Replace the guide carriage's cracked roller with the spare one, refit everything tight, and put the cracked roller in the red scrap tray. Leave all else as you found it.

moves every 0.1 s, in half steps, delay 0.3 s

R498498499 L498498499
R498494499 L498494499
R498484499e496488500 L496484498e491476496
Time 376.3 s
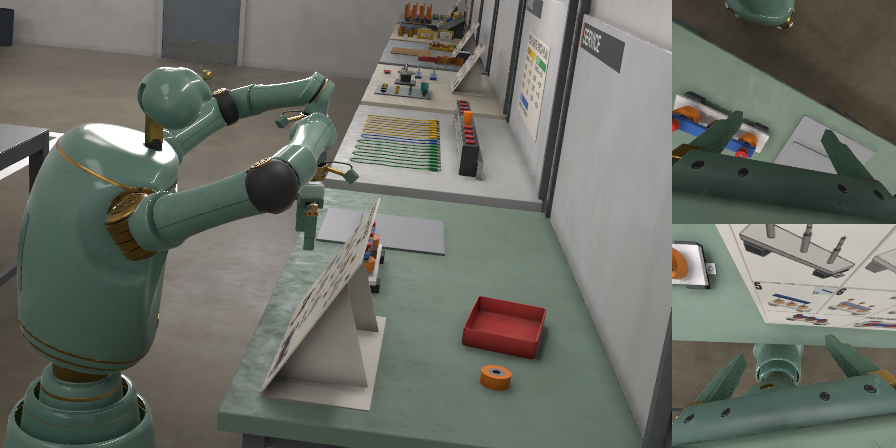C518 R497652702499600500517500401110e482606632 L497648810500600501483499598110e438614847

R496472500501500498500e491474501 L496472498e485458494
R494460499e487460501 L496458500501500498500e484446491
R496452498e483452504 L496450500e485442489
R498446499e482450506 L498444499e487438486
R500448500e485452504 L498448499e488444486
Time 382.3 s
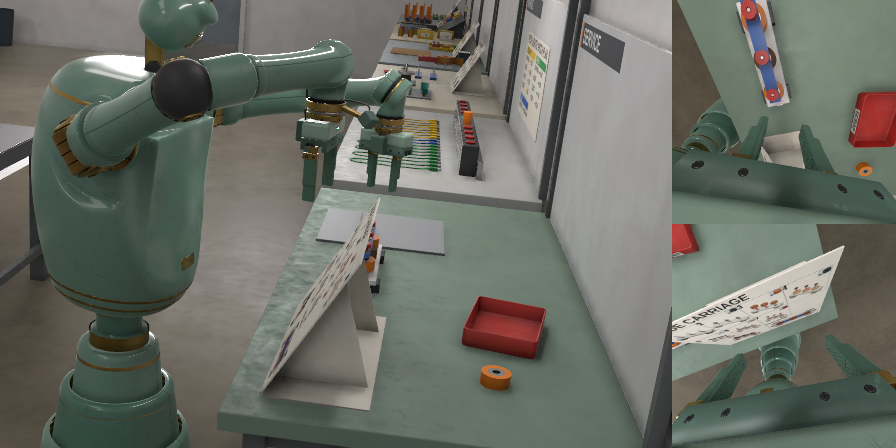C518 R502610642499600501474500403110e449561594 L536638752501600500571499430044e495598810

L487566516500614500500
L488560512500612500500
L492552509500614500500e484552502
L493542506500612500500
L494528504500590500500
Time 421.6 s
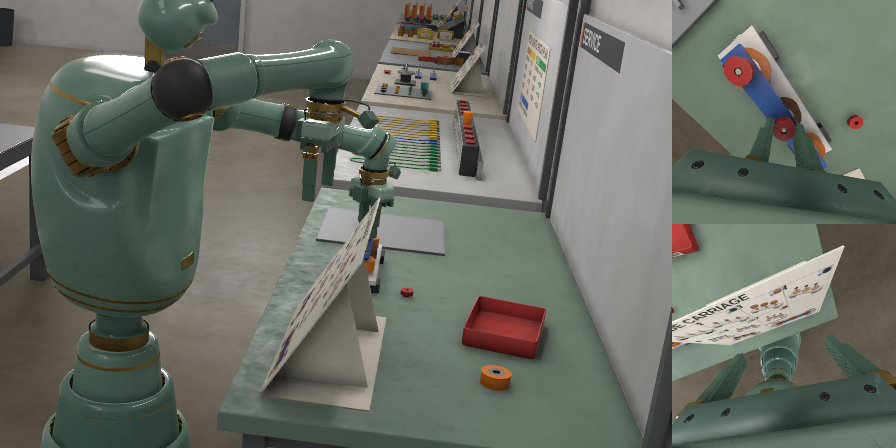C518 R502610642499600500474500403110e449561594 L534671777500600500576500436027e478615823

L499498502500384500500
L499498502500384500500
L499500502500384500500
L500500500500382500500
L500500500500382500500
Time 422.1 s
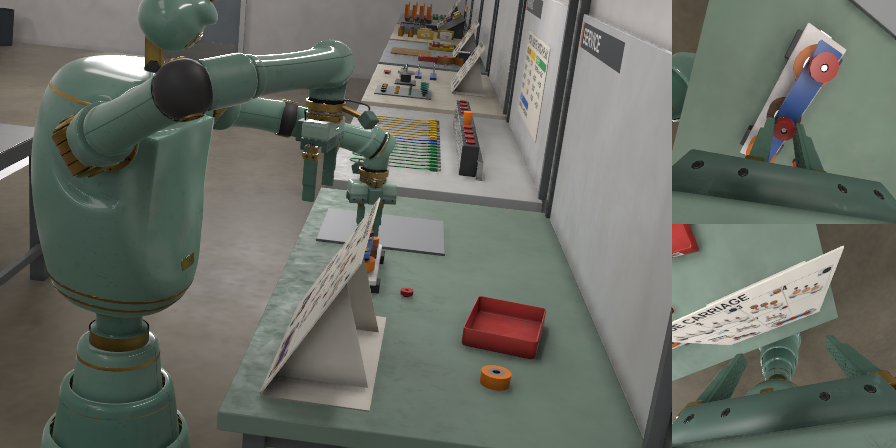C518 R502610642499600501474500403110e449561594 L534671777500600500592500539027e479613824

L499500502500384500500
L499500502500382500500
L500500500500382500500
L500500500500384500500
L500500500500384500500
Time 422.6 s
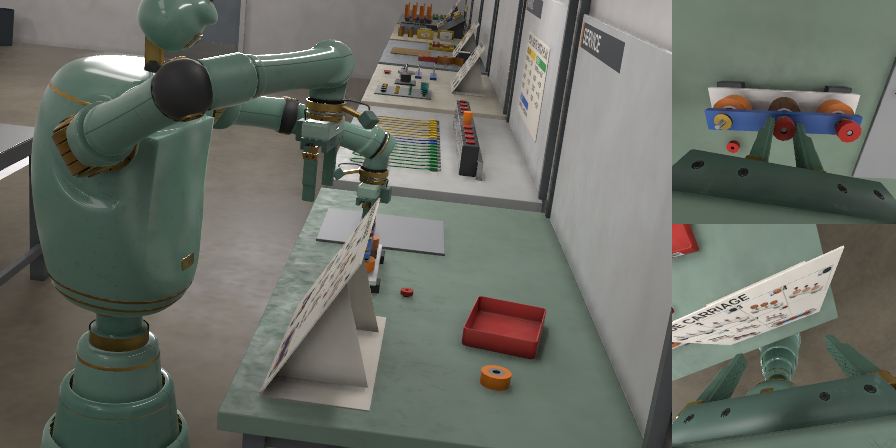C518 R502610642499600501474500403110e449561594 L534671777500600500505500600027e479611824

L500500500500384500500
L500500500500382500500
L500500500500382500500
L500500500500390500500
L500500500500432500500
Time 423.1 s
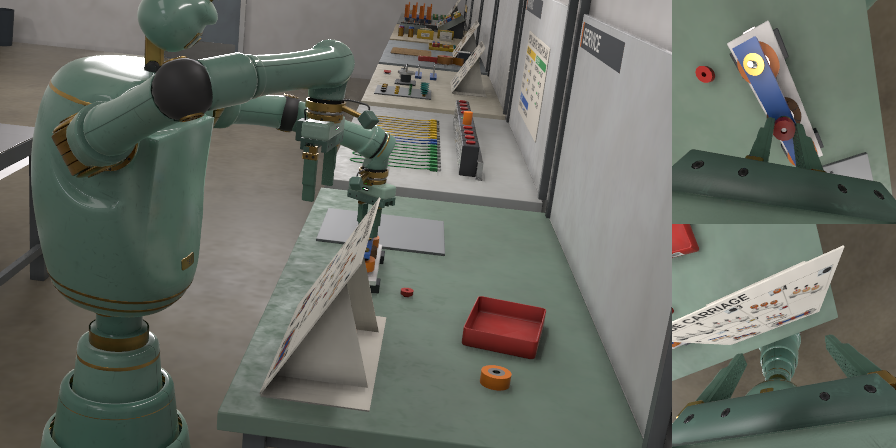C518 R502610642499600500474500403110e449561594 L535671777500600500413500550027e479609824

L500500500500476500500
hold
hold
L500500500500550500514
L500500500500598500512
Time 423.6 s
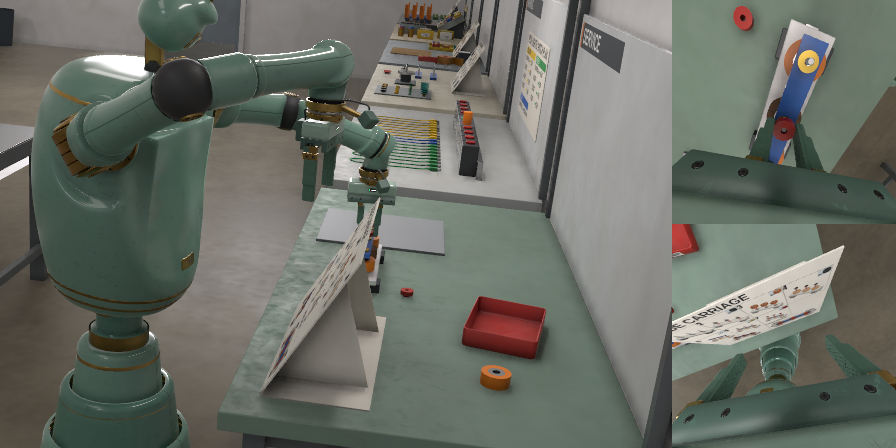C518 R502610642499600500474500403110e449561594 L534670777500600500400500499027e479609824

L500500500500616500500
L500498500500618500500
L498498499500618500500
L498500499500616500500
L500500500500616500500
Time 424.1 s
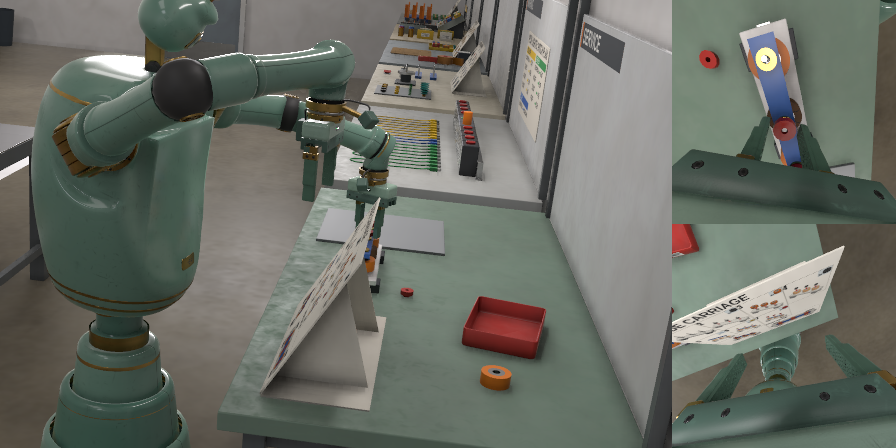C518 R502610642499600501474500403110e449561594 L535670777500600500431500572039e479610824

L499500502502616501500
L497498501500618500500
L498498499500618500500
L500498500500618500500
L500500500500616500500
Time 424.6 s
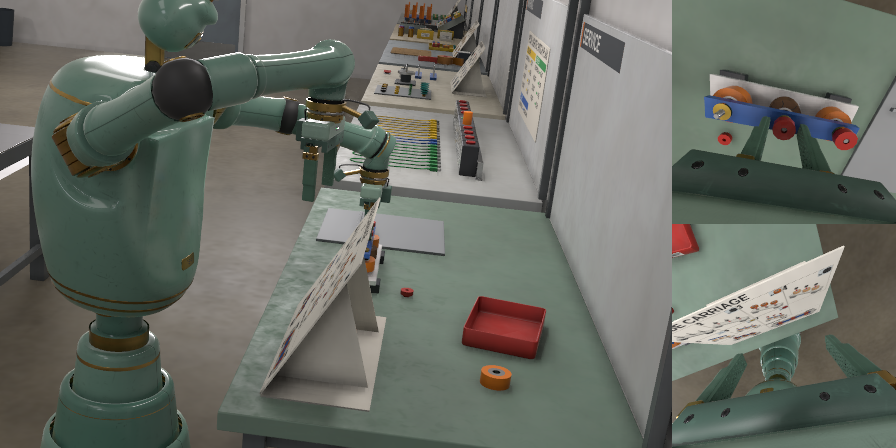C518 R502610642499600501474500403110e449561594 L534671777500600500533500594039e479612824

L497500501500616500500
L497498501500618500500e500500500
L498498499500618500500
L500500500501616498500
L500502500500616500500
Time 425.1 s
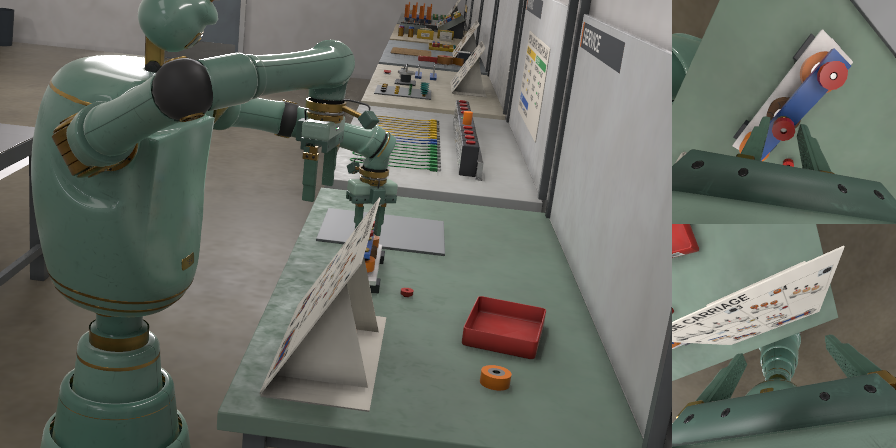C518 R502610642499600500474500403110e449561594 L534670777500600500599500512039e479613824

L500498500500618500500
L500498500500618500500
L500500500500618500500
L499500502500618500500
L497500501498618499500
